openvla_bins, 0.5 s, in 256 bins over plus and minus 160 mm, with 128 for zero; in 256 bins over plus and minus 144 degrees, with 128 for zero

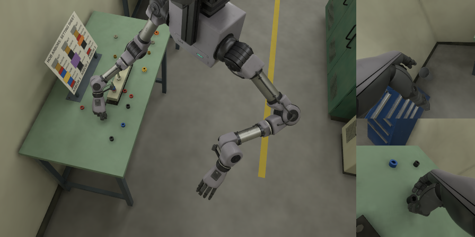R -460 -26 1903, -3 50 87, 9 86 -49, 31, tips 15 24 124, 23 70 125, 5 70 125, -11 40 66, -27 37 60. L 138 299 1415, -3 50 87, 69 -62 38, 96, tips 15 12 123, 26 -105 124, 5 -106 125, -16 -106 122, -40 -102 103. Base. Camera 1677, 3 -50 -87

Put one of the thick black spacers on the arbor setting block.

128 129 130 128 128 128 44 128 133 128 128 123 128 128 123 128 128 128 128 128 128 128 128 128 128 128 128 128 255 128 128 128 128 128 128 128 128 128 128 128 128 128 128 128 128 128 128
